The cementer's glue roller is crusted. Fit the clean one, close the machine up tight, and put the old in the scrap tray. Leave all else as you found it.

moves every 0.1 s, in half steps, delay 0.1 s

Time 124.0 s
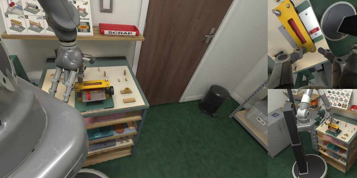C541 R448606367500600500477500403038t500468675i530624657m500529678r470625657e429449327

hold
hold
Rt500503500m500496500
Rt500504500m500495500
Rm500495500
Rt500504500m500495500
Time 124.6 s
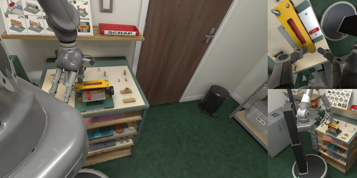C541 R448606367500600500477500403032t500471675i530624657m500526678r470625657e429448327

Rt500504500m500495500
Rt500504500m500495500
Rt500501500m500500499
Rt500504499i500498502m500492497r500498502
Rt500509497i500493506m500484494r500493506
Rt500514495m500478492
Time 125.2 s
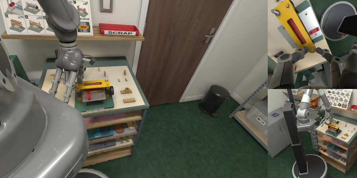C541 R448606367500600500477500403024t500475676i530624658m500521678r470624658e429448327

R500500500500492500500i500492506r500492506
R500500500500454500500i500492506r500492506
R500500500500412500500i500492506r500492506
R501500502500396500500i500492505r500492505
R500500500500394500500i500492505r500492505
